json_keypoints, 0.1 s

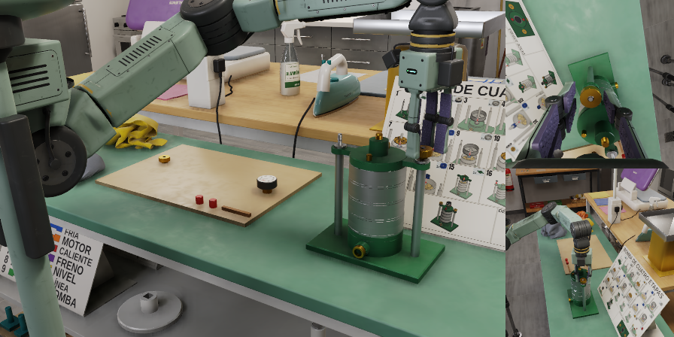R 604 -462 217, 0 0 -100, -95 32 0, 40. Base. Camera -210 -719 495, 75 55 -36, 58 -81 -4
{"arm": {"points": [603.5, -462.1, 336.9, 631.9, -471.4, 217.0, 575.6, -452.1, 216.9]}, "base": [0.0, 0.0, 0.000]}

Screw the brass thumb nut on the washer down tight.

{"arm": {"points": [603.5, -462.1, 336.9, 621.2, -465.5, 216.9, 586.4, -458.1, 216.9]}}
